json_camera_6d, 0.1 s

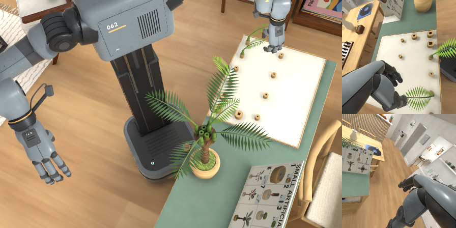R -313 117 934, 8 44 89, 42 80 -43, 96, tips 17 -13 122, 29 106 123, 6 107 125, -18 107 121. L 414 -314 1482, -8 0 100, -29 -96 -2, 33, tips 17 -22 123, 26 -71 124, 6 -72 124, -15 -72 121. Base. Camera 1417, -8 -44 -89
{"right": {"position": [-0.313, 0.117, 0.934], "rotation": [0.902, -0.414, 0.120, 0.423, 0.797, -0.431], "gripper": 0.096, "thumb": [0.017, -0.013, 0.122], "index": [0.029, 0.106, 0.123], "middle": [0.006, 0.107, 0.125], "ring": [-0.018, 0.107, 0.121]}, "left": {"position": [0.414, -0.314, 1.482], "rotation": [-0.952, 0.294, -0.080, -0.293, -0.956, -0.024], "gripper": 0.033, "thumb": [0.017, -0.022, 0.123], "index": [0.026, -0.071, 0.124], "middle": [0.006, -0.072, 0.124], "ring": [-0.015, -0.072, 0.121]}, "base": [0.000, 0.000, 0.000]}

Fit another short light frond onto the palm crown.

{"right": {"position": [-0.313, 0.117, 0.934], "rotation": [0.903, -0.414, 0.119, 0.422, 0.797, -0.432], "gripper": 0.096, "thumb": [0.017, -0.013, 0.122], "index": [0.029, 0.106, 0.124], "middle": [0.006, 0.107, 0.125], "ring": [-0.018, 0.107, 0.121]}, "left": {"position": [0.438, -0.331, 1.481], "rotation": [-0.886, 0.460, -0.059, -0.442, -0.876, -0.191], "gripper": 0.033, "thumb": [0.017, -0.021, 0.123], "index": [0.026, -0.071, 0.124], "middle": [0.006, -0.071, 0.124], "ring": [-0.015, -0.072, 0.121]}, "base": [0.000, 0.000, 0.000]}
